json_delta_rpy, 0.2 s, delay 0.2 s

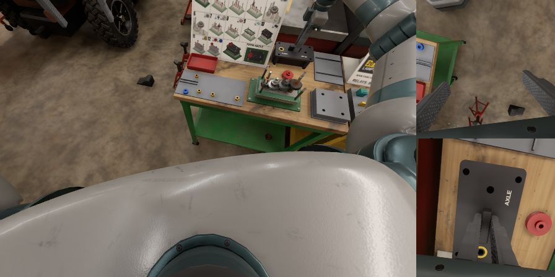R 701 -569 64, 0 0 -100, -93 38 0, 16. L 657 267 294, 0 0 -100, 0 100 0, 128. Head -10 69. Camera 111 -11 556, 35 -6 -93, -17 -98 0

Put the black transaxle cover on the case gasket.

{"right": {"position": {"x": -0.8, "y": -1.1, "z": 12.5}, "grip": 0.00}, "left": {"position": {"x": 0.4, "y": -0.4, "z": -0.1}}}
